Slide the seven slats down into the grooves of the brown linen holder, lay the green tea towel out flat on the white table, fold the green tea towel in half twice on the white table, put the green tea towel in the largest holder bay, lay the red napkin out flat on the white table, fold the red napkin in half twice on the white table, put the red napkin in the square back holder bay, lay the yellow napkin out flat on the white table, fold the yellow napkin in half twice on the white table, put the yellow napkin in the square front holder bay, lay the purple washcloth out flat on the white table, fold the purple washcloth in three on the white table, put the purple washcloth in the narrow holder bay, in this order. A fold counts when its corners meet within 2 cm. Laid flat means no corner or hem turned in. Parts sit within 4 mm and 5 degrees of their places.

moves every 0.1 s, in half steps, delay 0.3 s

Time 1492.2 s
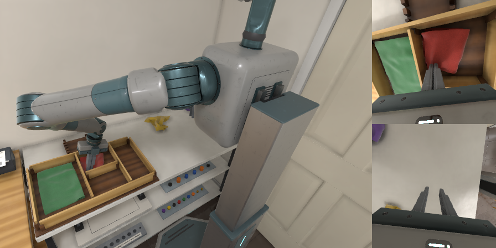C534 R533689555503597475530475408034e608599544 L400710432480597485577524559002e402589379

L494504495
L492504494e500498507
L490504493
L489504494500500500500
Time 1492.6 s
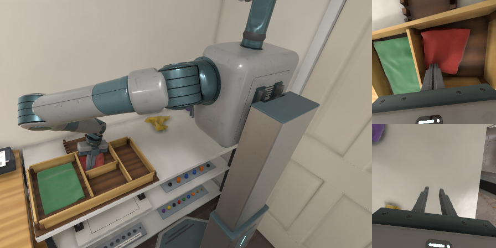C534 R534688555503597475530475408034e608599544 L400711432480597486577524559002e402590379

L488504493
L489504494
L490504493
L490504493
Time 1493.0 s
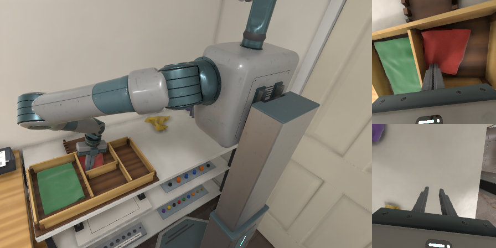C534 R534689555503597475530475408034e608599544 L399711432481597486577524559002e402589379

hold
L494504495
hold
L498502496
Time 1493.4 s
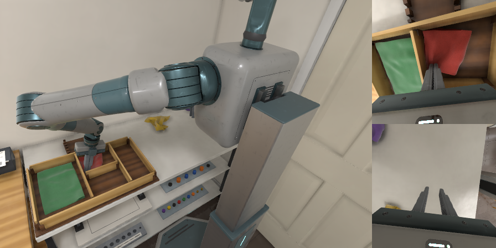C534 R534689555503597475530475408034e608599544 L397711431481597486577524559002e402589378

L498500496
L500492497
L501486498
L503480500
L506476499
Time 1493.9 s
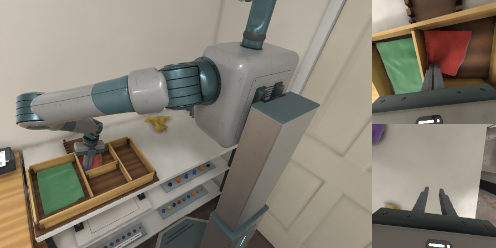C534 R534689555503597475530475408034e608599544 L397711431481597486577524559002e401588378

L507472500501500498500
L508472503502500497506
L511470508505500494500
L516470512507500490500
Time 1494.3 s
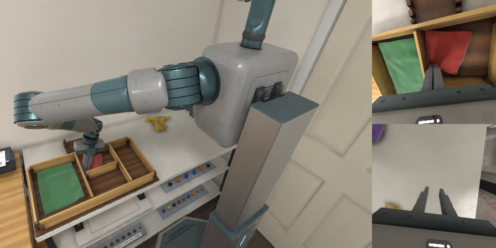C534 R533689555503597475530475408034e608599544 L396709431481597486577524559002e401587377

L520470513508500489500
L523468513510500487503
L522468514510500487500
L521468516510500487500
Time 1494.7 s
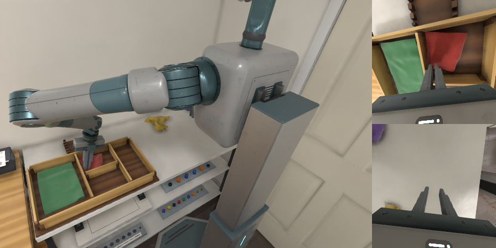C534 R533688555503597475530475408034e608599544 L398704432483598488578520559006e400584375

L519470515510500487500
L517474511508500489500
L512482507
hold
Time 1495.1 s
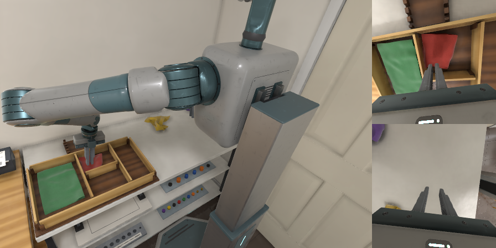C534 R533688555503597475530475408034e608599544 L401700435490599493579512560008e399581371

L504494501
hold
hold
hold
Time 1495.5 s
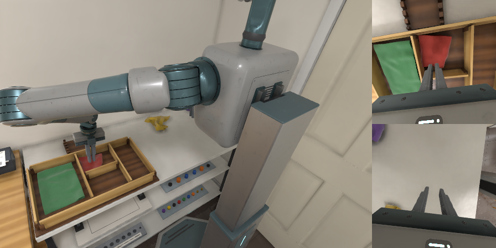C534 R533688555503597475530475408034e608599544 L404696437495600497579505561008e399580369

L506510502501500498500
L511520508501500496500
L516532515502500494500
L518538519504500495503
L520540520504500495503
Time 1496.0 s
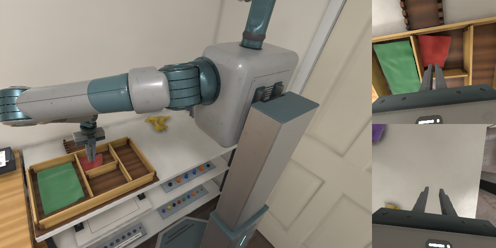C534 R533688555503597475530475408034e608599544 L404696437495600497579505561008e399580369

L521540519504500495503
L516534512502500497497
L510528507
L504524501
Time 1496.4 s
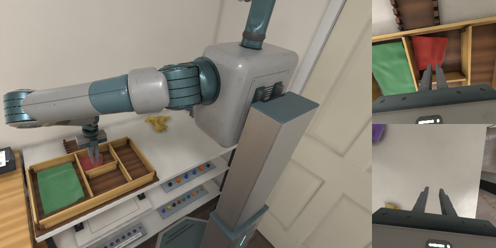C534 R533689555503597475530475408034e608599544 L406702440499600499579502561011e400584372

L503522500e505510516
L502520501
L502518501
L506514502
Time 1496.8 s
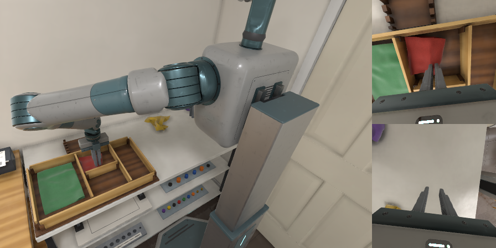C534 R533688555503597475530475408034e608599544 L408708442501600500579500561007e401588375

L508510503
L512504504
L514502505
L517500508
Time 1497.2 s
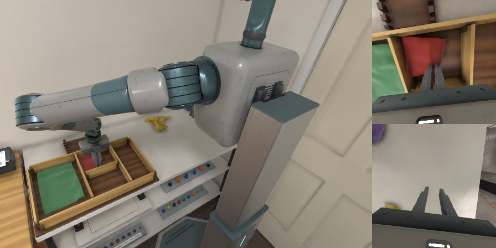C534 R533688555503597475530475408034e608598544 L408711442501600500579500561006e402589377

L517500508
L517500508
L515500507
L515500507
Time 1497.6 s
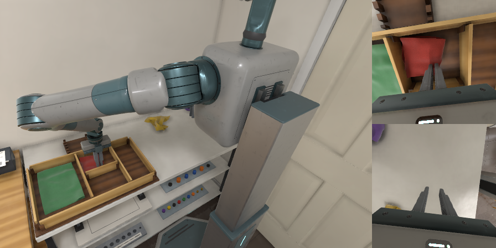C534 R533688555503597475530475408034e608598544 L410712443500600500579500561007e402590378

L516500505
L516500505
L515502507
L514502505
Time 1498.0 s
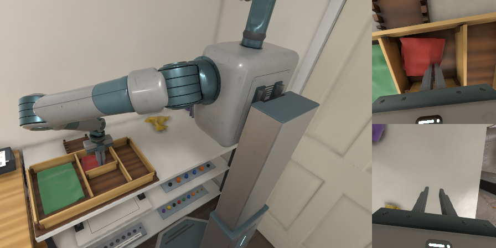C534 R533689555503597475530475408034e608598544 L412712445500600500579500561007e402590379

L511500506
L509496502
L504492501
L503484500
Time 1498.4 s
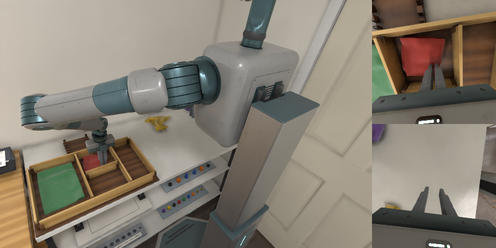C534 R533688555503597475530475408034e608598544 L414712446500600500579500561007e403591381

L501478498
L501474498
L501472498
L500470497
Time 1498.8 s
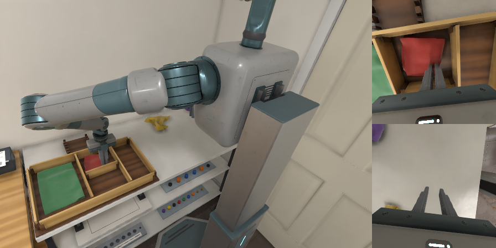C534 R533689555503597475530475408034e608598544 L415711446500600500579500561007e403590381

L500468497
L499466494
L498466493
L497464490
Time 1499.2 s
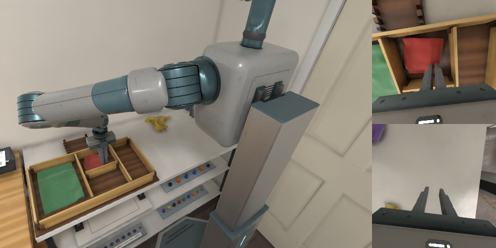C534 R533688555503597475530475408034e608598544 L415707446500600500579500561007e402588379

L496462492
L496464492
L498470493
L498480493
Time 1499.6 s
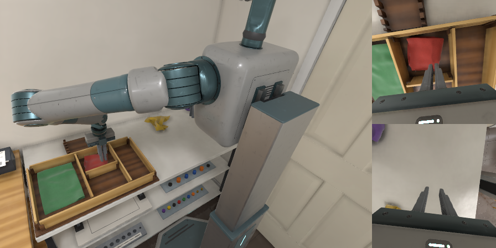C534 R533689555503597475530475408034e608598544 L415701445500600500579500561007e401585377

hold
hold
hold
hold
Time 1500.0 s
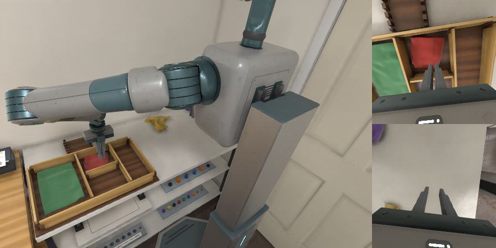C534 R533688555503597475530475408034e608598544 L414696444500600500579500561007e400582374

L506510499500508500500
L511522498500516500500
L516536495501524498500
L519542495503530500503e504516521
L518544493502530501503e506518522
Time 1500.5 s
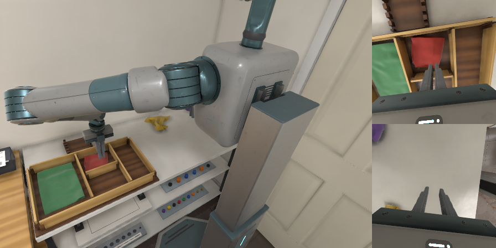C534 R533688555503597475530475408034e608598544 L414696444500600500580500560007e400582374

L518542496502530501500
L514532495500520500500
L506524495500512500500
L501516496
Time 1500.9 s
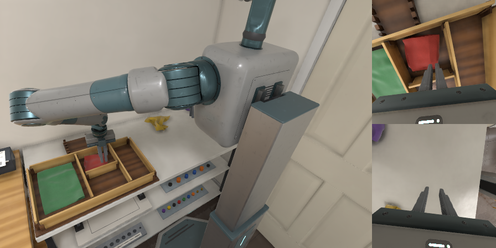C534 R533689555503597475530475408034e608599544 L416703444501600501588499547009e400585377

L500514497500502500503
L498512499500500500503
L498512499500500500495
L497510498
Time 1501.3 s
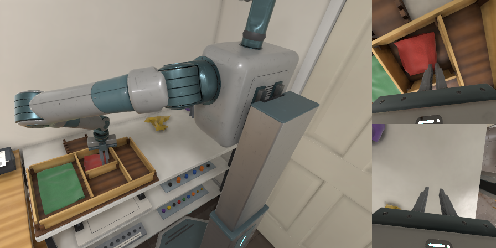C534 R533688555503597475530475408034e608598544 L418708443501600500592499539009e401587378

L495510496
L495510496
L496510495
hold
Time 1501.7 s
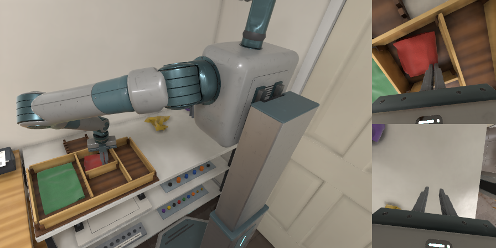C534 R533689555503597475530475408034e608598544 L417710443501600500592499538004e402589379

L500504497
L501502498500496500500
L504502501500494500500
L506502502500490500500
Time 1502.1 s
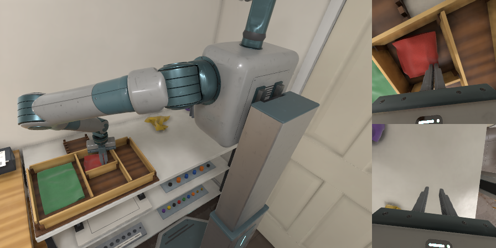C534 R533688555503597475530475408034e608598544 L416712443501600500592499538004e402589379

L508502503500490500500
L509502504500490500500
L512502504500490500500
L512502504500488500500
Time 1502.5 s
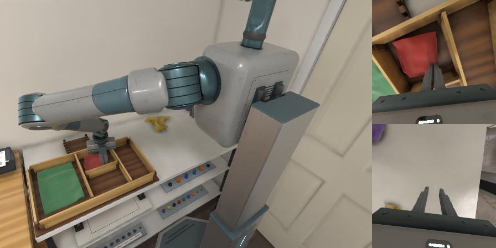C534 R533689555503597475530475408034e608598544 L417712443501600500591499541004e402590379

L512504504500488500500
L510504503500490500500
L510502503500490500500
L510504503500490500500
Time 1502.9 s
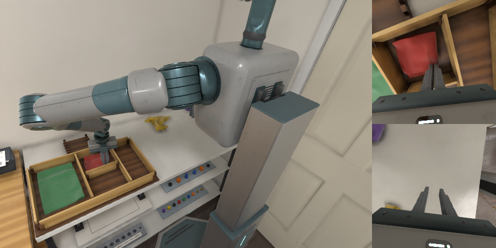C534 R533689555503597475530475408034e608599544 L418712444501600500589499546004e402590380

L512504504500490500500
L512504504500488500500
L512504504500490500500
L512504504500490500500
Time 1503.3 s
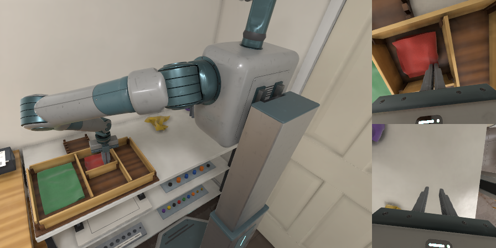C534 R533688555503597475530475408034e608598544 L419712445501600501586499552004e403591380

hold
hold
L506502499
L504498498
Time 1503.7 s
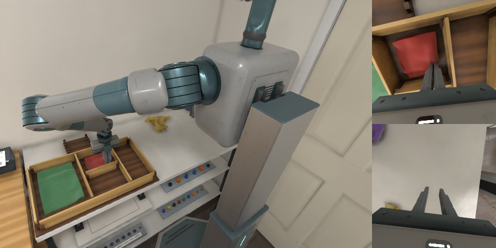C534 R534688555503597475530475408034e608598544 L420712446500600501582500557004e403592381

L504494498
L501486498
L501478498
L500474497
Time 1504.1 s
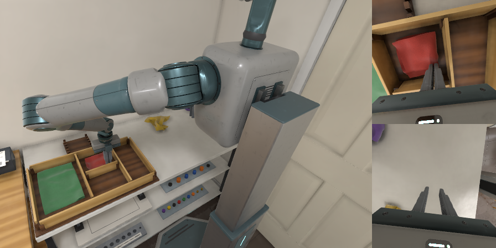C534 R533689555503597475530475408034e608599544 L421712446500600501581500558004e403592381

L500472497
L498472499
L494470498500498500500
L488466496
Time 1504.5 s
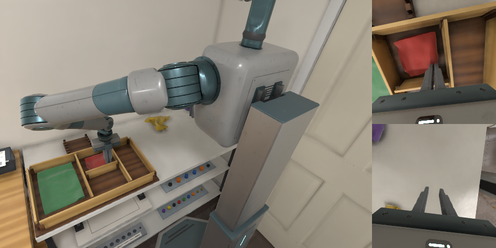C534 R533689555503597475530475408034e608598544 L421709446500600501581500558004e402590380

L484464495500496500500
L480462497
L478464496500496500500
L481464495500496500500
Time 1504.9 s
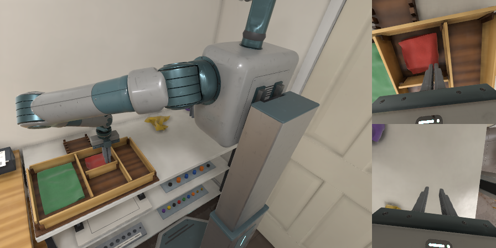C534 R533688555503597475530475408034e608598544 L420704446500600501581499559004e401588378

L482468497
L490478497500498500500
hold
hold
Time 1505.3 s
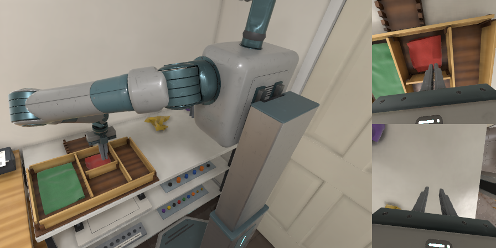C534 R533688555503597475530475408034e608598544 L416698445500600501580499560004e400584375

hold
L500508507502502497510
L497518513505502494524
L496528522507504490500
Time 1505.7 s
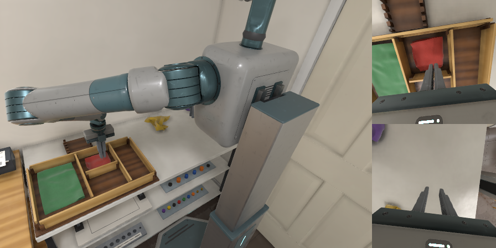C534 R533688555503597475530475408034e608598544 L415696445500600501579499561004e400583374

L495532524508504489513
L497534528510506487500
L495532529510506487508
L498532526508504489500e508520526
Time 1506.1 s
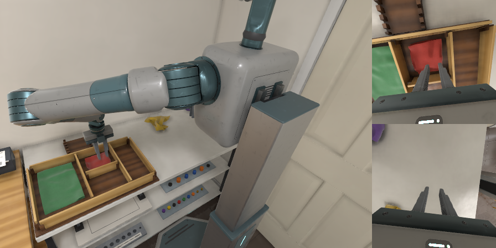C534 R533688555503597475530475408034e608598544 L414699448504600503580495560041e400584375

L497528520506504492500
L499524512504502495500
L501520506
L502518501
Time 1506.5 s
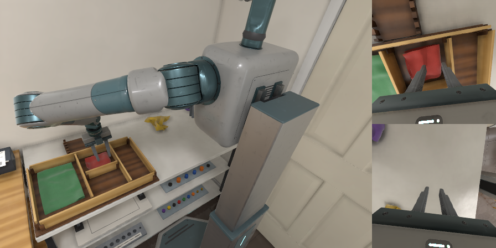C534 R533688555503597475530475408034e608598544 L413705452512599508581486557050e401588378

L501518498502500501504
L501516498
L500512497
L500506497500500500500
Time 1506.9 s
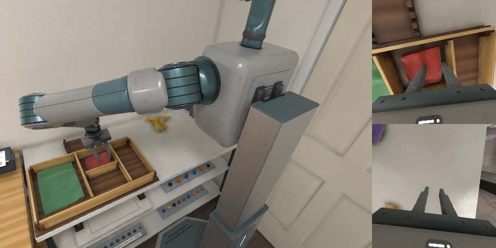C534 R533689555503597475530475408034e608598544 L413709454513599509581484556050e402590380

L498504496
L496504495
L495502494500500500505
L493502492
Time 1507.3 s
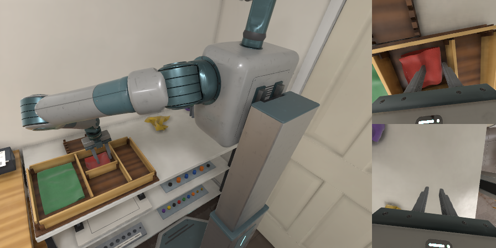C534 R534688555503597475530475408034e608598544 L413711454513599509581484556053e403591380

L493504492
L493504492
L496504492499500502500
L498506493495500506500
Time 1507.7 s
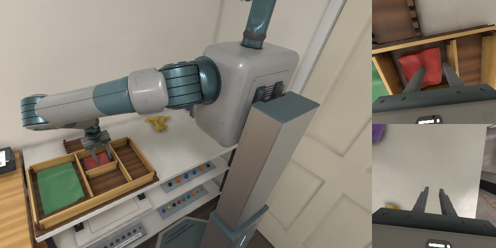C534 R534689555503597475530475408034e608598544 L412711453513599509581484556058e403591380

L499510494493500510505
L501510496490500513500
L501512496490500513500
L501512496490500513500
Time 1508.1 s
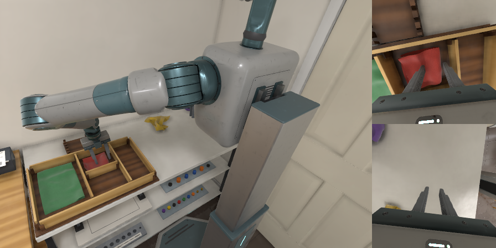C534 R534689555503597475530475408034e608598544 L411711453511599507582487556058e403591380

L501512496492500514500
L501512496493500512500
L501512496494500511497
L499510494495500506500
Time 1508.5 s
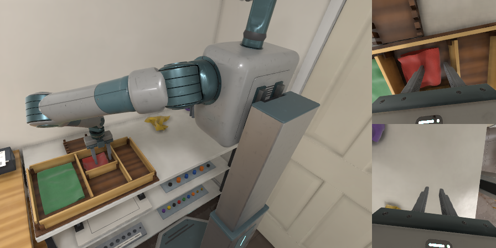C534 R534689555503597475530475408034e608598544 L411712453503600502582496557062e403591385

L502508494498502503496
hold
L499508492500500500496
L497508490
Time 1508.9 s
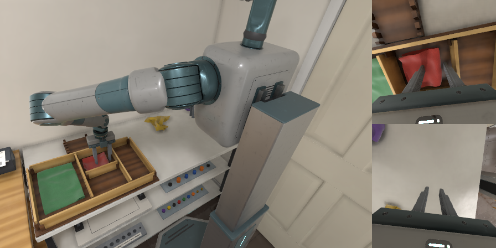C534 R534688555503597475530475408034e608598544 L411712453497600498582504557056e404592388

L496508492499500502497
L494508491
L494508491499500502496
hold
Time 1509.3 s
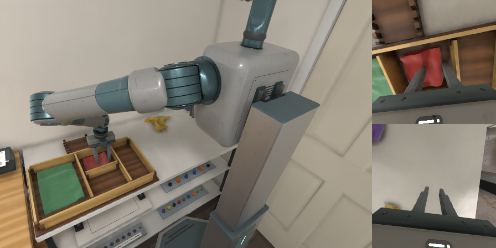C534 R534689555503597475530475408034e608598544 L411712453497600498582504557050e404592388

L494508491499500502496
L493508490
L493508490499500502497
hold
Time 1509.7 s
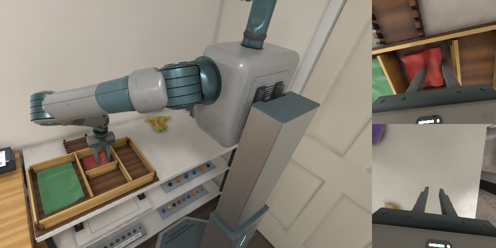C534 R534689555503597475530475408034e608598544 L410712452496600498582504557044e404592388

L493508490499500502496
L493508490
L494508491499500502497
L493508490
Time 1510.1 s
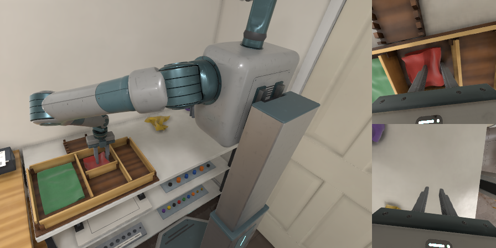C534 R534689555503597475530475408034e608598544 L410712452496600498582505557038e404592388

L494508491499500502497
L493508490
hold
hold
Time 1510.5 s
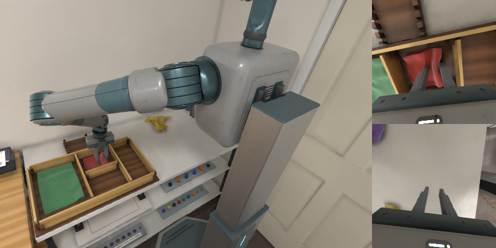C534 R534689555503597475530475408034e608598544 L409712451495600497582506557032e404592388

L494508491499500502497
L494508491498500503496
L496508492
L496508492499500502497
L494508491499500502500
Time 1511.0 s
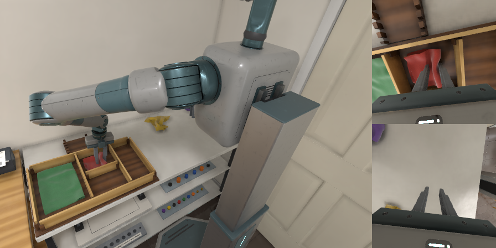C534 R534689555503597475530475408034e608598544 L408712451495600497582506556028e404591387

L494508491498500503496
hold
L496508492499500502497
L496508492497500500500
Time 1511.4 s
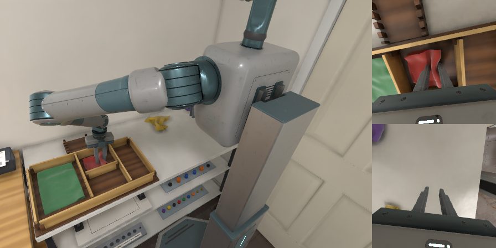C534 R534689555503597475530475408034e608598544 L408712451494600496582507557023e404591388

L496508492497500500497
L494508491
L496508492499500502497
L494508491
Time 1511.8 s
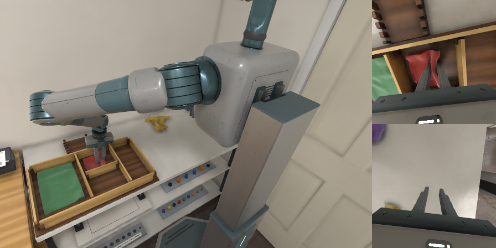C534 R534689555503597475530475408034e608598544 L407712450493600495582509557017e404591388

L497508490499500502497
L497506490
L497506490500500500497
hold
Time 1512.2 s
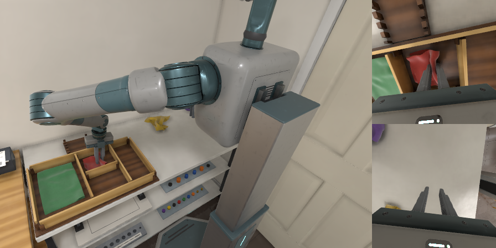C534 R534689555503597475530475408034e608598544 L407712450492600495582509556015e404591388

L496504492500500500497
hold
L498504493498500499497
hold
